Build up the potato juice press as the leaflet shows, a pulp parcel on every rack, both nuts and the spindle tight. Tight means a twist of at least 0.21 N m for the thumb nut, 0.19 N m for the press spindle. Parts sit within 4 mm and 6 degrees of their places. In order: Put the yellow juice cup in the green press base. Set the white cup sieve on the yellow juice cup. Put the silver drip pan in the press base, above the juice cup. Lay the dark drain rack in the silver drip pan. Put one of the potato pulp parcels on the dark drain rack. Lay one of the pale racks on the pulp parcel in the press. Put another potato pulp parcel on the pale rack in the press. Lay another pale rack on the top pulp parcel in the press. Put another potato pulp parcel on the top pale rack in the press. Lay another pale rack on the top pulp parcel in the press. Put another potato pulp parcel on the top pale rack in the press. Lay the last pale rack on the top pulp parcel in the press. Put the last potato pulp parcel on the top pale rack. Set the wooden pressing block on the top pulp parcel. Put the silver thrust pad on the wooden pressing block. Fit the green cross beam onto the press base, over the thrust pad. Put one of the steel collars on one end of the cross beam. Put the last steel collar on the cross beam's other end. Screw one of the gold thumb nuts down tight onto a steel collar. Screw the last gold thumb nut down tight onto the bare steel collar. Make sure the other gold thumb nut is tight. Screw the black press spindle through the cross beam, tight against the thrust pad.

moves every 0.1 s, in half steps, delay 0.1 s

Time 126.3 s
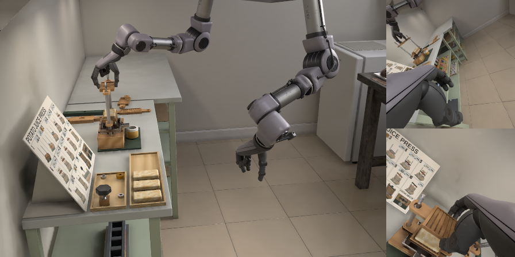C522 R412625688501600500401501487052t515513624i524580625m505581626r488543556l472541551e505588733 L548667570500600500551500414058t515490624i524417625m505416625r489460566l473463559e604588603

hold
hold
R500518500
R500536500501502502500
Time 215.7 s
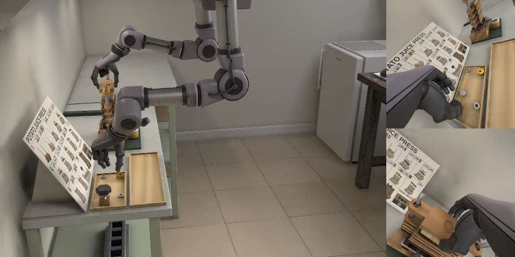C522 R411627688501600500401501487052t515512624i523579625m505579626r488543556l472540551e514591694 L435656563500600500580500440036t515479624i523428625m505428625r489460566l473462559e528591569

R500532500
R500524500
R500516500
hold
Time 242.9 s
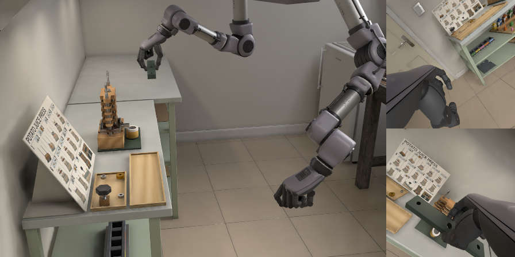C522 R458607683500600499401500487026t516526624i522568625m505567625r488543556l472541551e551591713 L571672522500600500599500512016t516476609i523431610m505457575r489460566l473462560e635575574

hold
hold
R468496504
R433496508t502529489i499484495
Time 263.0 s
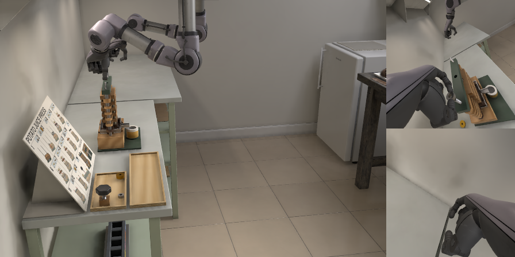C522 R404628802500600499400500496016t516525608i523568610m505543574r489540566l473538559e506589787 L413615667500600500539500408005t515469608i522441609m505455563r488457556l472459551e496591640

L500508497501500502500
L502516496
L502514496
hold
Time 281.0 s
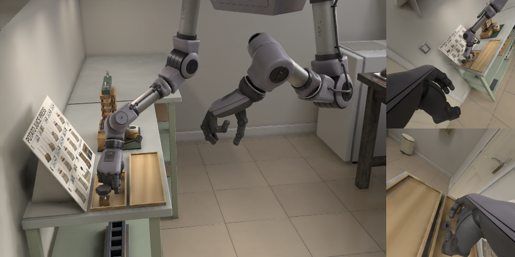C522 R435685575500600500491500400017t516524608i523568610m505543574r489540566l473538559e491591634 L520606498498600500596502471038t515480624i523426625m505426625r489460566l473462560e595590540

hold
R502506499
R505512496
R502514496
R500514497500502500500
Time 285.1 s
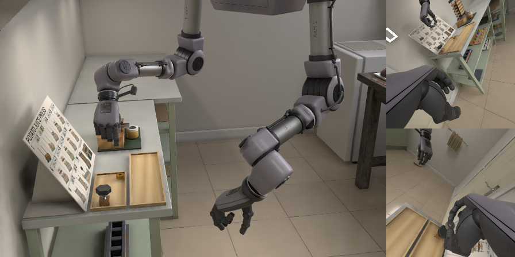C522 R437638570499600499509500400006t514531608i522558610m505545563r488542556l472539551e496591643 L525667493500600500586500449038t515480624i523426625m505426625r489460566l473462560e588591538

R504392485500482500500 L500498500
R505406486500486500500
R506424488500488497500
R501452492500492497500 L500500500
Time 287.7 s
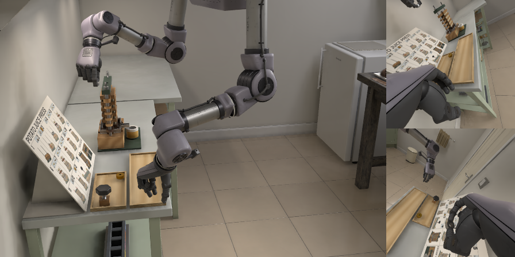C522 R411610638500600499492499400006t515531608i522559610m505545563r488543555l472540551e479590692 L469667541500600500565500424038t515480624i523426625m505426625r489460566l473462560e543591563

B495438430
B496444437
B496450444
B497459453
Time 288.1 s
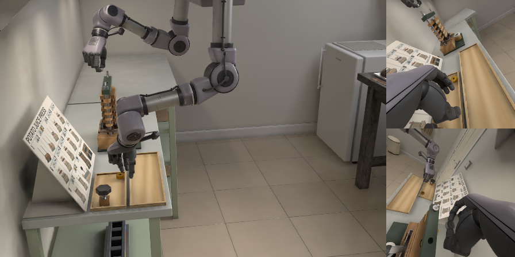C522 R406610687500600499471499404006t515531608i522559610m505545563r488543555l472540551e484590726 L443668580500600500547500412038t515480624i523426625m505426625r489460566l473462560e520591587

B498470466
B500481478
B500492491
hold
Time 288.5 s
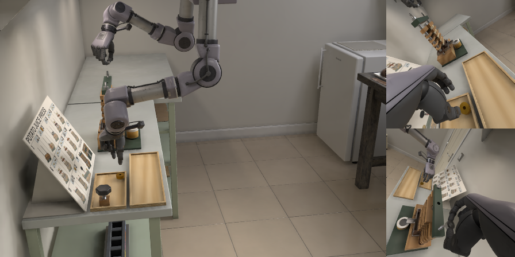C522 R408610713500600499461499408006t515531608i522559610m505545563r488543555l472540551e490590743 L433668603500600500537500407038t515480624i523426625m505426625r489460566l473462560e510591600

hold
hold
hold
hold
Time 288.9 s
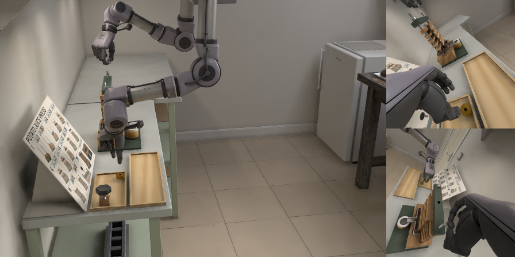C522 R408610713500600499461499408006t515531608i522559610m505545563r488543555l472540551e490590742 L432667603500600500537500407038t515480624i523426625m505426625r489460566l473462560e510591601

hold
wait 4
Rt503509497i499490494
R500504497
R498514491
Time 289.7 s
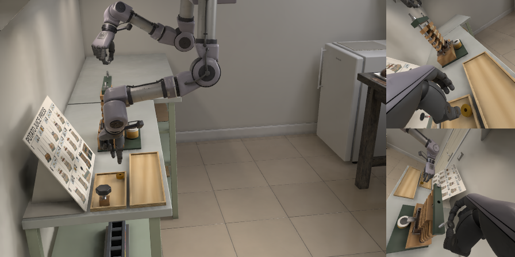C522 R408610714500600500461500408006t515531608i522559610m505545563r488543555l472540551e490590743 L432668603500600500537500407038t515480624i523426625m505426625r489460566l473462560e510591601

R498522487500498500500
R498524484
R498520487
R499518488502500499500
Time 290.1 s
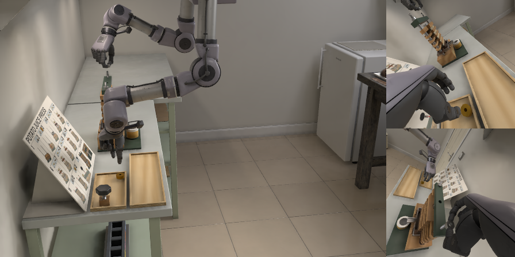C522 R408614711500600500462499408006t516531608i522558610m505545563r488543555l472540551e491591738 L432667603500600500537500407038t515480624i523426625m505426625r489460566l473462560e510591601

R498512491
hold
hold
hold
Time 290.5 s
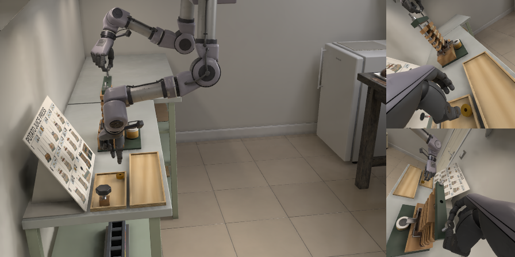C522 R408617709500600500462500408006t516531608i522558610m505545563r488543555l472540551e491591734 L432667603500600500537500407038t515480624i523426625m505426625r489460566l473462560e510591601

hold
hold
R499500498
hold
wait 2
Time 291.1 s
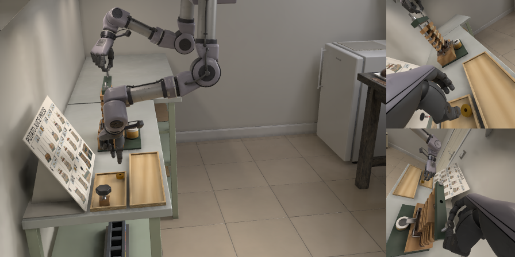C522 R408617709500600500462500408006t516531608i522558610m505545563r488543555l472540551e490591734 L432667603500600500537500407038t515480624i523426625m505426625r489460566l473462560e510591601

hold
R500502500500498500500
R500504500
R500506500
R500506500
R500508500
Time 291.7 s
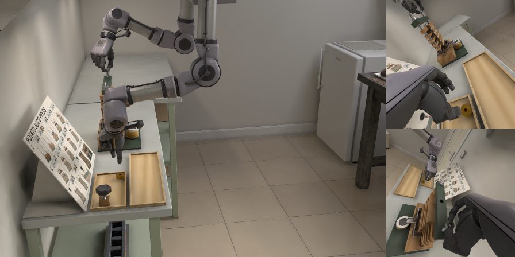C522 R408618709500600500462500407006t516531608i522558609m505545563r488543555l472540551e490591734 L432667603500600500537500407038t515480624i523426625m505426625r489460566l473462560e510591601

R500500500
hold
hold
hold
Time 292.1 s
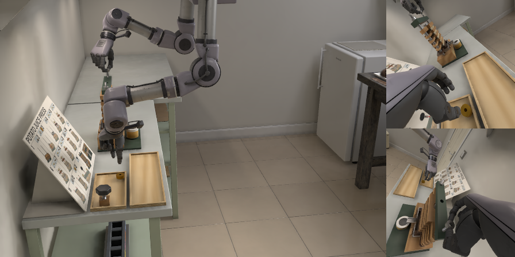C522 R408618709500600500462500407006t516531608i522558609m505545563r488543555l472540551e490591734 L432668603500600500537500407038t515480624i523426625m505426625r489460566l473462560e510591601

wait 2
R502500499
R503502498
R502502496
R498502497
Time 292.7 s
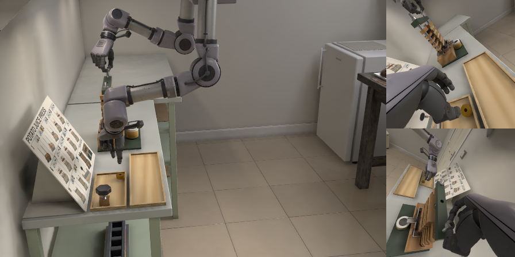C522 R408618709500600500462500407006t516531608i522558609m505545563r488543555l472540551e491591733 L432667603500600500537500407038t515480624i523426625m505426625r489460566l473462560e510591601

hold
R496502501
R497502502
R498502504
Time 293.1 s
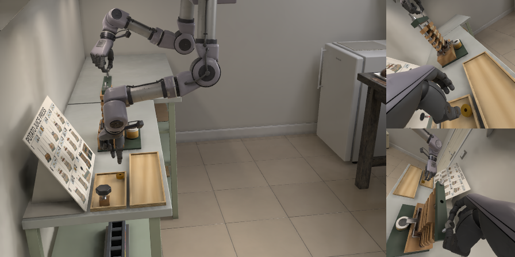C522 R407618709500600500462500407006t516531608i522558609m505545563r488543555l472540551e490591733 L432668603500600500537500407038t515480624i523426625m505426625r489460566l473462560e510591601

R502502503
R505502504
hold
R504502499
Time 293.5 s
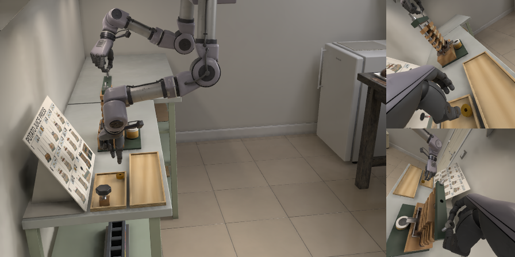C522 R408618709500600500462500407006t516531608i522558609m505545563r488543555l472540551e490591734 L432667603500600500537500407038t515480624i523426625m505426625r489460566l473462560e510591601

R500502497
hold
R498502497
R499502498
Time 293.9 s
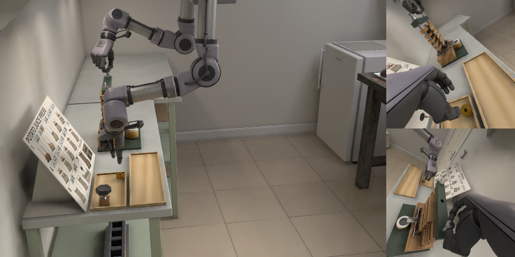C522 R408618709500600500462501407006t516531608i522558609m505545563r488543555l472540551e491591733 L432668603500600500537500407038t515480624i523426625m505426625r489460566l473462560e510591601

hold
hold
R499502498
R500506500498500501500
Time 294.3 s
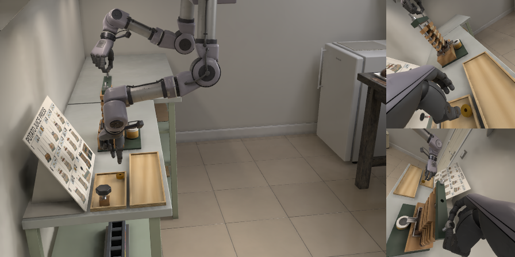C522 R408618709500600500462500407006t516530608i522558609m505545563r488543555l472540551e491591733 L432668603500600500537500407038t515480624i523426625m505426625r489460566l473462560e510591601

R498508501
R501512502
R500512500
R500512500
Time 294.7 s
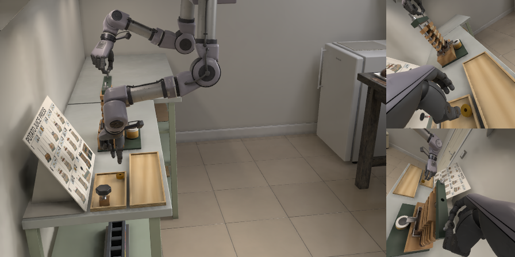C522 R407620709500600500462500407006t516530609i522558609m505545563r488543555l472540551e491591734 L432667603500600500537500407038t515480624i523426625m505426625r489460566l473462560e510591601

R500510500
R500512500
R500512500
R500512500
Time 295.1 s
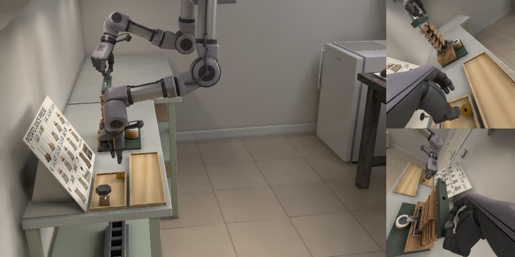C522 R407622710500600500462500407006t516530609i522558609m505545563r488543555l472540551e492591734 L432667603500600500537500407038t515480624i523426625m505426625r489460566l473462560e510591601

R500512500
R500512500t502509496i500492495
R500508500
R502498499
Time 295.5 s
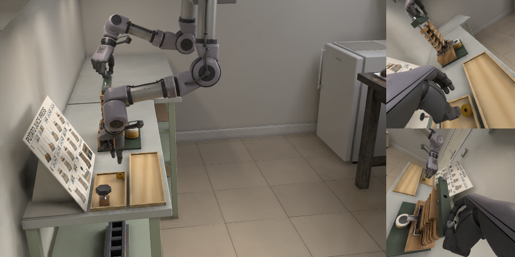C522 R407624710500600500462500407006t516530608i522558609m505545563r488543555l472540551e492591734 L432667603500600500537500407038t515480624i523426625m505426625r489460566l473462560e510591601

hold
hold
R500500500
hold
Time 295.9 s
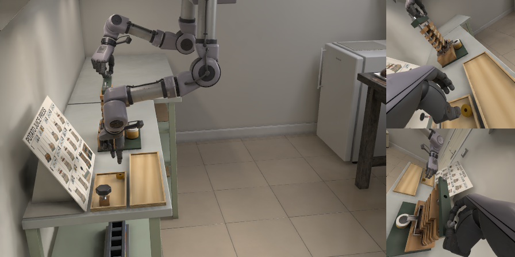C522 R407624710500600500462500407006t516530608i522558609m505545563r488543555l472540551e492592734 L432668603500600500537500407038t515480624i523426625m505426625r489460566l473462560e510591601

hold
Rt501505499i500496498
Rt500499500i500499500
Ri500501500
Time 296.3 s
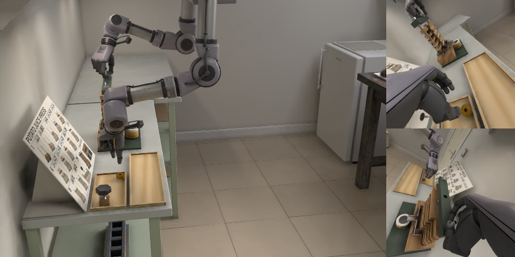C522 R407624710500600500462500407006t516530608i522558609m505545563r488543555l472540551e492591734 L432667603500600500537500407038t515480624i523426625m505426625r489460566l473462560e510591601

hold
Rt500499500i500501500
Ri500501500
Rt500495500i500504499
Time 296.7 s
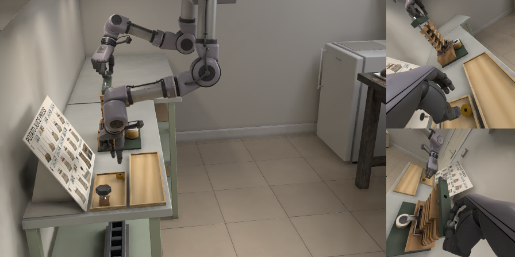C522 R407624710500600500462500407009t516529608i522560609m505545563r488543555l472540551e492591734 L432668603500600500537500407038t515480624i523426625m505426625r489460566l473462560e510591601

hold
Rt500499500i500504500m500499504r500498503l500499503
Rt500502500i500503501m500499506r500497506l501498505
R500486500t500500501i500504501m500500506r500498507l501498506
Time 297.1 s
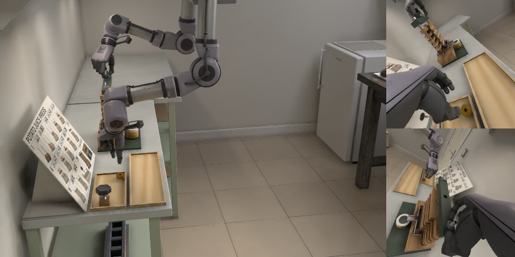C522 R407624710500600500462500407015t515524608i522564608m505544564r488543556l472540552e492591734 L432667603500600500537500407038t515480624i523426625m505426625r489460566l473462560e510591601

R500460500t500499500m500500506r500499506
R500444500i500502500m500500505r500500504l500499503
R500448500i500501500m500500504r500500503l500500502
R500466500
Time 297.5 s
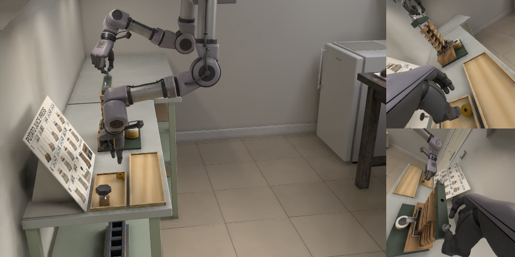C522 R408617709500600500462500407016t515524608i523568609m505544572r489540564l473538558e491591734 L432667603500600500537500407038t515480624i523426625m505426625r489460566l473462560e510591601

R500484500l500500501
hold
hold
hold
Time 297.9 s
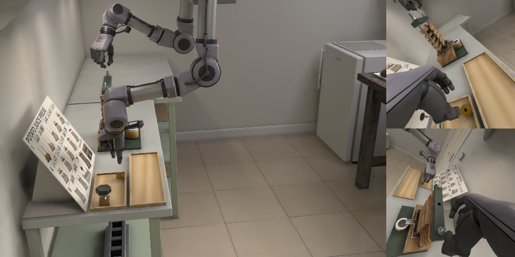C522 R408613709500600500462500407017t515524608i523568609m505544574r489540566l473537559e489591735 L432667603500600500537500407038t515480624i523426625m505426625r489460566l473462560e510591601

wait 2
Rt500498504i500504506m500500505
Rt499489512i501516514m500505522
Rt499475515i502528514m500528543
Rt500471510i502527507m500551542
Rt501476503i502519501m500554525
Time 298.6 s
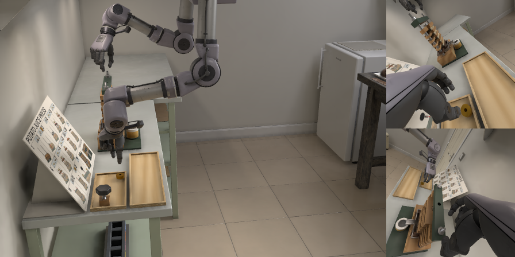C522 R408613709500600500462500407042t514512621i524586624m505550601r489540566l473537559e489591735 L432668603500600500537500407038t515480624i523426625m505426625r489460566l473462560e510591601

Rt501488499m500532506
Rt500495499m500515500
hold
hold
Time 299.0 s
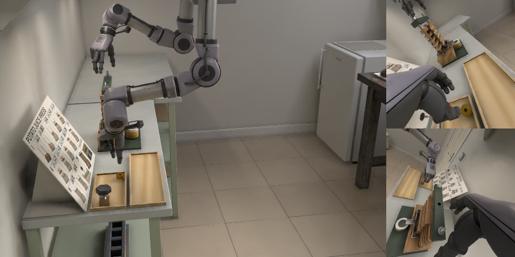C522 R408613709500600500462500407096t515488623i526605624m505603625r489540566l473537559e489591735 L432668603500600500537500407038t515480624i523426625m505426625r489460566l473462560e510591601

hold
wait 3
Rt500502501i500498501m500498500 L506500488500498500500
L510500477
Rm500498500 L509500478
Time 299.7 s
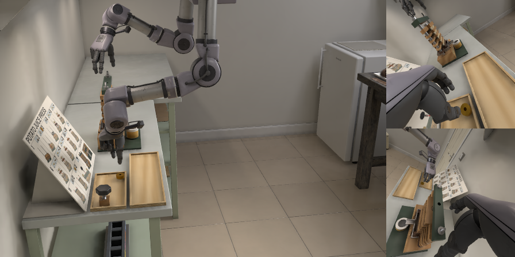C522 R408613710500600500462500407096t515489623i526604625m505605625r489540566l473537559e489591735 L433668602500600500538500407038t515480624i523426625m505426625r489460566l473462560e510591600

hold
hold
hold
L497526500498498501500t500498500i500502500m500502500
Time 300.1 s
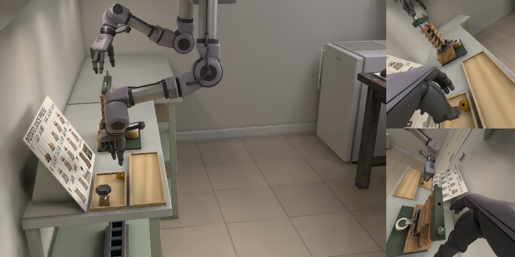C522 R408613710500600500462500407096t515490624i526603625m505604625r489540566l473537559e489591735 L434668600500600500538500407038t515480624i523426625m505426625r489460566l473462560e511590598

L496550498t500497500
L497560500t501492499i500504499m500504499r500500498l500500498
L500552500t500499500i500501500m500501500r500500499l500500499
L500540500t500502500r500500501l500500501
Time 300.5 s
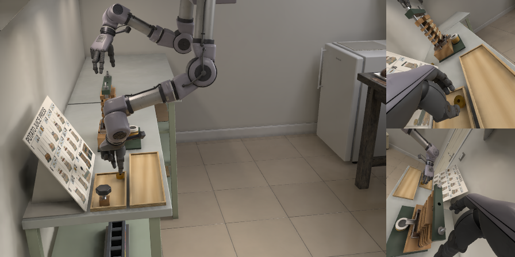C522 R408613709500600500462500407096t515490624i526603625m505604625r489540566l473537559e489591735 L433677600500600500539500408030t516475624i523430625m505429625r489460565l473462559e507590599

L500530500t499501500m500501500r500500501l500500501
L500518500t500496500i500504500m500505500
L500510500t500492500i499508500m500508500
Lt500496500i500505500m500504500
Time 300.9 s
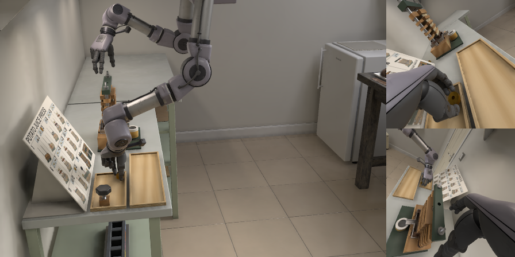C522 R408613709500600500462500407096t515490624i526603625m505604625r489540566l473537559e489591735 L433683600500600500539500408027t515474624i522431625m505432625r489460566l473462560e502590600

Lt500502500i500501500m500505500
Lt500495499i500504499m500502499
L500500500t502482495i499510497m500507497r500500497l500500498
Lt503471490i499515496m500511495
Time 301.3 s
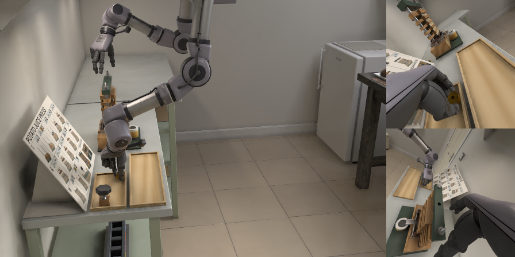C522 R408613709500600500462500407096t515490624i526603625m505604625r489540566l473537559e489591735 L433683600500600500539500408022t515473624i522434625m505437625r489460566l473462559e502590600

Lt504470489i499516495m500512495r500500497l500500497
R505496514 L500484500t503479493i499513496m500509496r500500497
R515492536500496500500 L500454500t503481494m500508497r500500497l500500498
R526488558500492500500 L495428496500498500500r500500497l500500498
